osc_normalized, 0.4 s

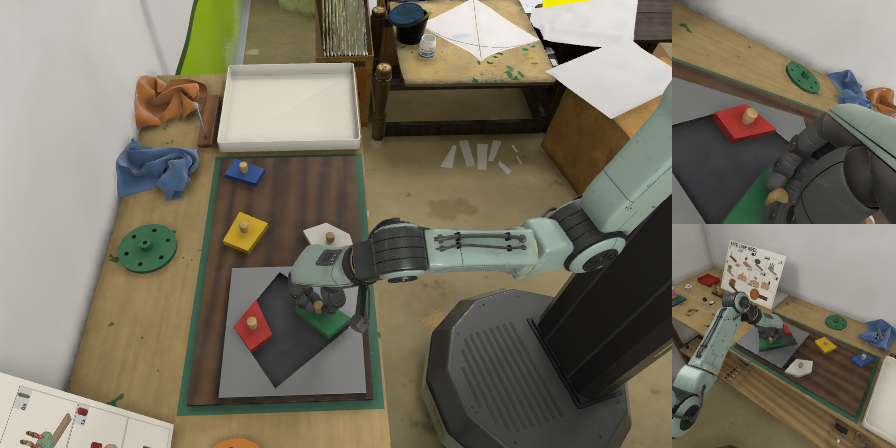R 602 -75 75, 0 0 -100, 71 -71 0, 11, tips 20 40 149, 31 69 150, 9 70 149, -13 49 75. Camera 695 332 876, -17 -57 -80, -96 29 0

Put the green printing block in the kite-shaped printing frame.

[0.000, -0.004, -0.039, -0.033, -0.034, -0.008, 1.00, 0.003, 0.052, -0.015, -0.002, -0.025, -0.006, -0.006, -0.027, -0.007, 0.000, 0.002, -0.020]
